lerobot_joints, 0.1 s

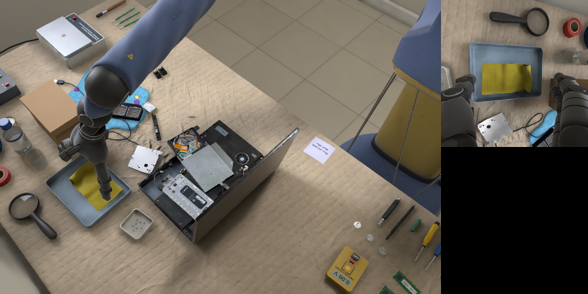R joints 105 32 -131 52 -60 12 -157, 1072 -565 95, 27 -21 -94, -1 -98 22, 152, tips 0 -90 177, 15 90 178, -15 90 179. Torso joints 579. Camera 1180 72 1009, -39 -39 -83, -71 70 0
{"j1.pos": 105.3, "j2.pos": 32.5, "j3.pos": -130.7, "j4.pos": 52.0, "j5.pos": -60.4, "j6.pos": 12.0, "j7.pos": -157.4, "grip.pos": 100, "thumb_x.pos": 0.0, "thumb_y.pos": -90.2, "thumb_z.pos": 177.2, "index_x.pos": 15.2, "index_y.pos": 89.7, "index_z.pos": 178.1, "middle_x.pos": -15.2, "middle_y.pos": 89.8, "middle_z.pos": 178.5, "t1.pos": 578.7}

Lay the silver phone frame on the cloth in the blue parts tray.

{"j1.pos": 108.3, "j2.pos": 34.5, "j3.pos": -129.4, "j4.pos": 59.4, "j5.pos": -63.3, "j6.pos": 10.5, "j7.pos": -154.3, "grip.pos": 100, "thumb_x.pos": 0.0, "thumb_y.pos": -91.5, "thumb_z.pos": 176.7, "index_x.pos": 15.2, "index_y.pos": 90.3, "index_z.pos": 178.1, "middle_x.pos": -15.2, "middle_y.pos": 90.0, "middle_z.pos": 178.7, "t1.pos": 578.6}
